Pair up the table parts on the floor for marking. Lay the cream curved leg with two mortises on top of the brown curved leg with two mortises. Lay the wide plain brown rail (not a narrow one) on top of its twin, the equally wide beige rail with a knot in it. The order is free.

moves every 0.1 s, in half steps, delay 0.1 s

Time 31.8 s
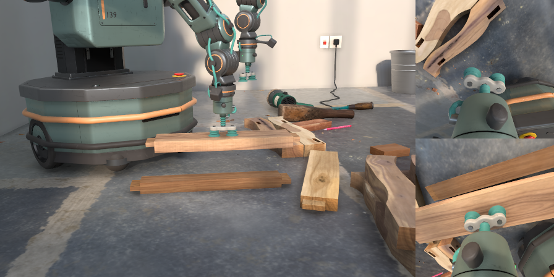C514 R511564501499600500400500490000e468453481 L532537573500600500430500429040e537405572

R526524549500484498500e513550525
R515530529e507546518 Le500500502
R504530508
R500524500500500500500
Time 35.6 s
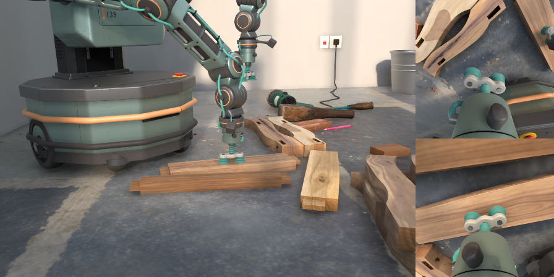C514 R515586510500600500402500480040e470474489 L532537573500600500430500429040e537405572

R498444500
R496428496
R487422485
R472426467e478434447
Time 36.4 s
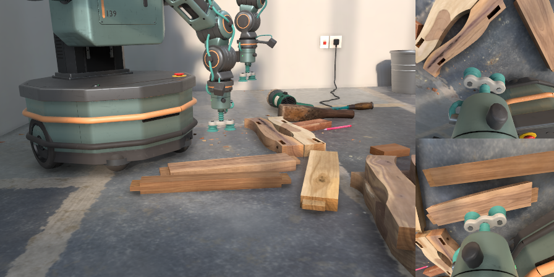C514 R504560498500600500402500480040e461450469 L532537573500600500430500429040e537406572

R443472433
R443474431
R445474431e444470445
R445474435e442474449
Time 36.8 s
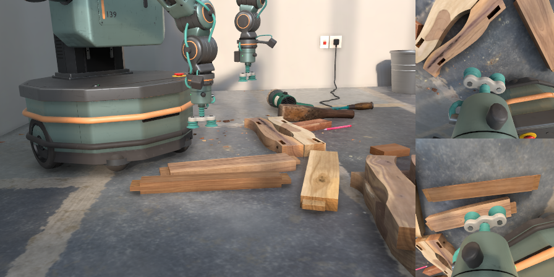C514 R492554483500600500402500480040e450441456 L532537573500600500430500429040e537405572

R443476435e440470453
R445476437e442472459
R445476435e440472463
R445474435e436472465
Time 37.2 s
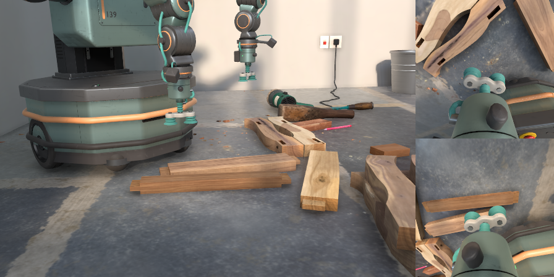C514 R479548469500600500402500480040e436435447 L532537573500600500430500429040e537406572

R445472435
R451474440
R456480446
R462484454
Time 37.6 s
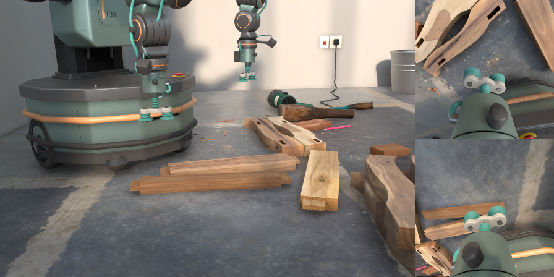C514 R468542455500600500402500480040e422429441 L532537573500600500430500429040e537405572

R472488467
R481492477
R491494488
hold
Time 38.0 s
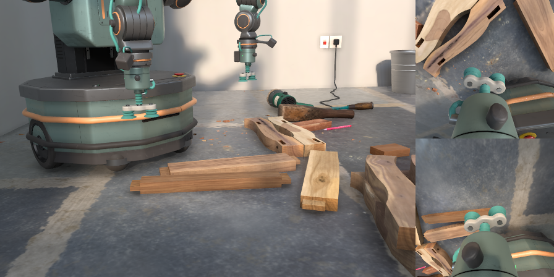C514 R462540448500600500402500480040e417427439 L532537573500600500430500429040e537405572

hold
hold
L502502502500498500500
L506504504500496500500
L510506504500492500500
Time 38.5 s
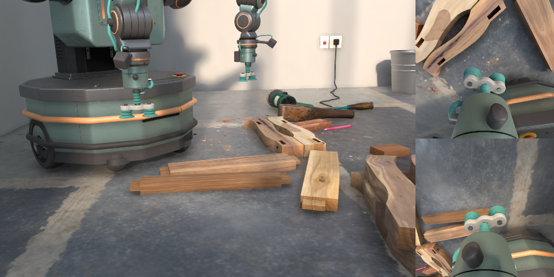C514 R462540448500600500402500480040e417427439 L532537574500600500430500428040e538406573

L514508507500490500500
L522512511500486500500
L527516513500484500500
L529518513500480500500
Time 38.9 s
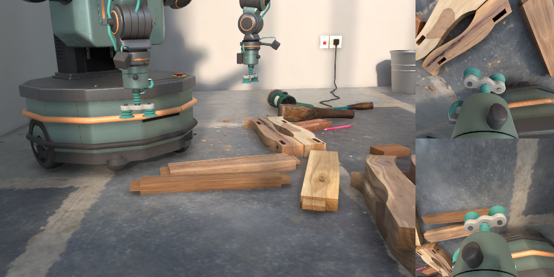C514 R462540448500600500402500480040e417427439 L536539576500600500437500422040e541409575

L531520515500476500500
L539524518500474500500
L543526520500472500500
L545528520500470498500
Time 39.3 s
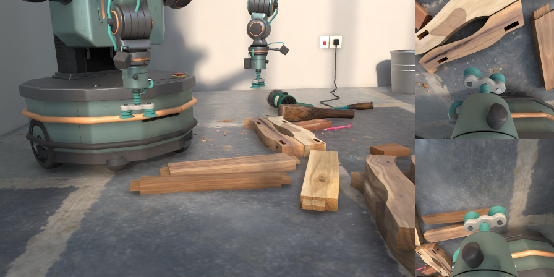C514 R462540448500600500402500480040e417427439 L544544579499600500453500412040e546414580

L547528520500470498500
L549528520500470500500
L549528520500468500500
L549528522500468500500
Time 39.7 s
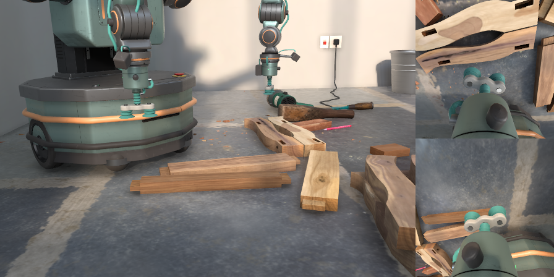C514 R462540448500600500402500480040e417427439 L555551584500600500475500403040e552420585

L547528522500470498500
L545528522500470498500
L543528522500470500500
L541530522500470500500
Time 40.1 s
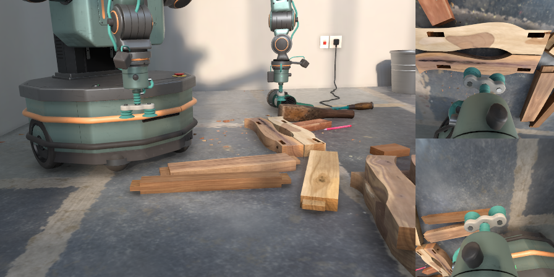C514 R462540448500600500402500480040e417427439 L565557589500600500499500400040e556427591

L541534520500470500500
L537548518500474500500
L533562518500478498500
L522566511500486498500
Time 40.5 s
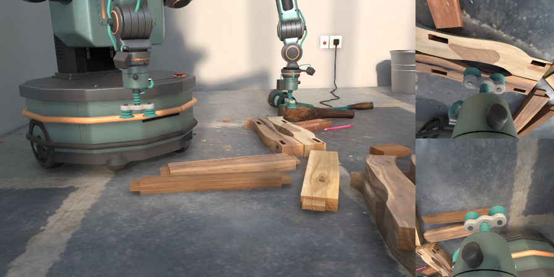C514 R462540448500600500402500480040e417427439 L574567593499600500520501402040e560439595

L510560504500494498500
L504552502
L500546500500500500460
L498536500
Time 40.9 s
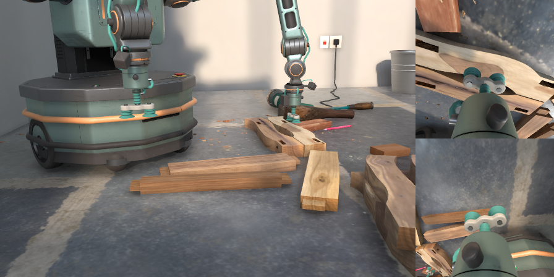C514 R462540448500600500402500480040e417427439 L576580594500600501525501403040e562451594

L500528500
L502518500
L502510500
L502508500
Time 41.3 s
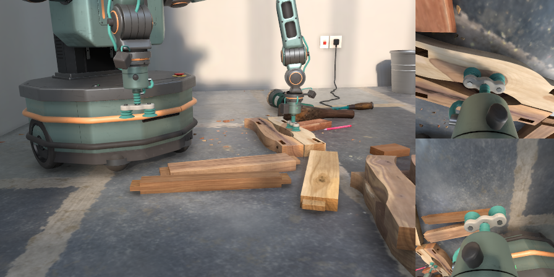C514 R462540448500600500402500480040e417427439 L576585594500600501525501403000e562455593

hold
hold
R500500500
hold
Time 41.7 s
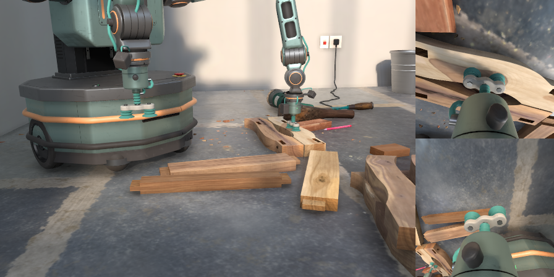C514 R462540448500600500402500480040e417427439 L576585594500600500525500403000e562455593

hold
L502504500
L502498500
L502488500
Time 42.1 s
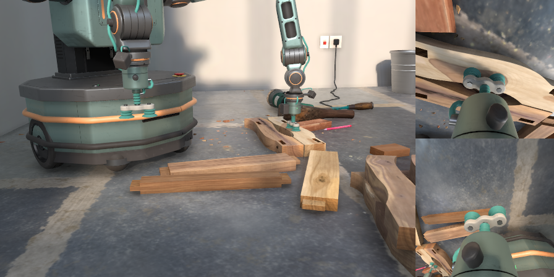C514 R462540448500600500402500480040e417427439 L576585594500600500525500403000e562455593

L502476500
L502464498
L500452498498500500500
L502448498
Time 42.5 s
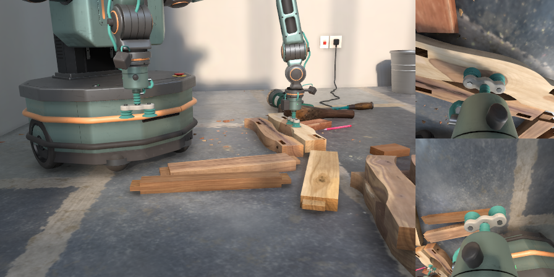C514 R462540448500600500402500480040e417427439 L576579594500600501525501403000e562448594

L502450500
L498454500
L492454498
L480464499
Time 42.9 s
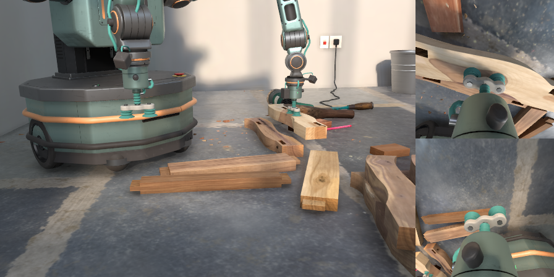C514 R462540448500600500402500480040e417427439 L576569594500600500525500403000e560439595

L468478497
L458488496
L456492494
L454494496
